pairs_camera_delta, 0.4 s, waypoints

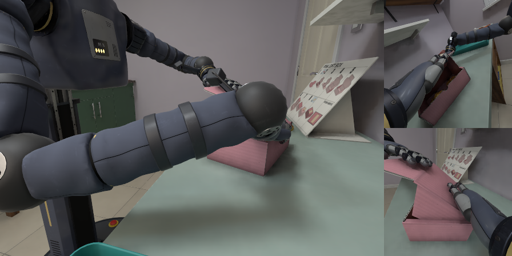R 139 33 466, -12 58 80, 80 -43 43, 31, tips 53 102 79, 27 143 97, 4 153 102, -18 145 98, -32 103 103. L 65 -62 577, 1 98 -21, -33 20 92, 30, tips 56 -104 74, 26 -143 97, 4 -154 102, -18 -145 97, -40 -123 85. Base. Camera 1011, 1 -96 -27

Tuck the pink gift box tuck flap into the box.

R: position x=+0 y=+0 z=+1 rotation rx=-0.2 ry=-0.1 rz=-0.1 grip=+1 thumb thumb_x=+0 thumb_y=-1 thumb_z=+1 index index_x=+0 index_y=+1 index_z=+0 middle middle_x=+0 middle_y=+0 middle_z=+0 ring ring_x=+0 ring_y=+0 ring_z=+0 little little_x=+0 little_y=+0 little_z=+1 | L: position x=-7 y=-4 z=+3 rotation rx=+0.0 ry=+0.1 rz=+0.1 thumb thumb_x=+0 thumb_y=+0 thumb_z=+0 index index_x=+0 index_y=+1 index_z=+1 middle middle_x=+0 middle_y=+1 middle_z=+0 ring ring_x=+0 ring_y=+0 ring_z=+0 little little_x=+0 little_y=+0 little_z=+0 | base forward=+0 left=+0 turn_left=+0.0
